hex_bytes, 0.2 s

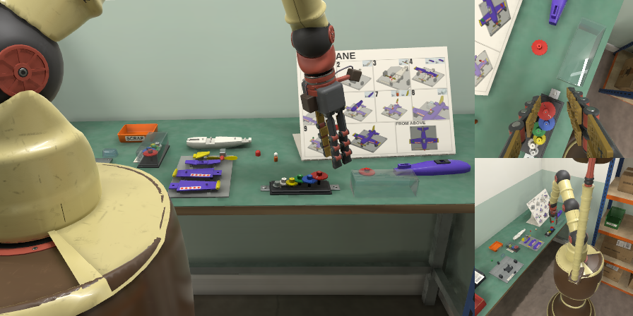R 208 429 917, 23 97 8, 38 -1 -93, 45. Camera 525, -2 43 90, 100 4 0

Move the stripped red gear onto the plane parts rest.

74E77C7E082169C715B43
